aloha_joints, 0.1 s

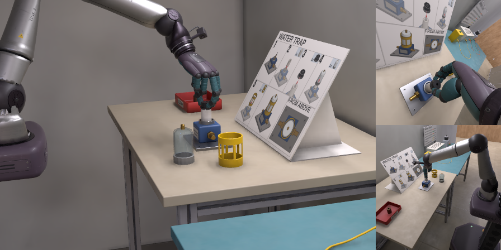R joints -41 30 -40 94 -20 48 77, 582 1 114, 0 0 -100, 53 -85 0, 19, tips 15 29 124, 25 62 125, 6 64 126, -10 43 56, -22 42 51. Torso joints 598. Base. Camera 137 -1566 494, 23 94 -26, 97 -25 -3
[-0.715, 0.531, -0.703, 1.632, -0.344, 0.831, 1.351, 0.20, 0.015, 0.029, 0.124, 0.025, 0.062, 0.125, 0.006, 0.064, 0.126, -0.010, 0.043, 0.056, -0.022, 0.042, 0.051, 0.598, 0.000, 0.000, 0.000]

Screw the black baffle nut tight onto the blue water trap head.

[-0.726, 0.629, -0.742, 1.508, -0.265, 1.046, 1.535, 0.05, 0.019, 0.058, 0.113, 0.021, 0.047, 0.120, 0.006, 0.047, 0.118, -0.010, 0.043, 0.056, -0.021, 0.042, 0.051, 0.598, 0.000, 0.000, 0.000]
